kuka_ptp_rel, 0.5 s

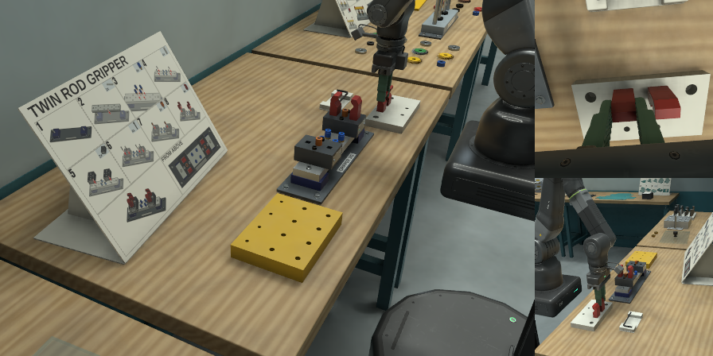R joints 7 31 116 0 33 -8, 381 -104 65, 0 0 -100, 1 -100 0, 25. Torso joints 501. Base. Camera 53 1173 616, 39 -75 -53, -88 -47 1

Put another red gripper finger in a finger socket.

PTP_REL {A1 -3.69, A2 -8.86, A3 -2.27, A4 0.00, A5 11.13, A6 3.70}
GRIP(0.0)
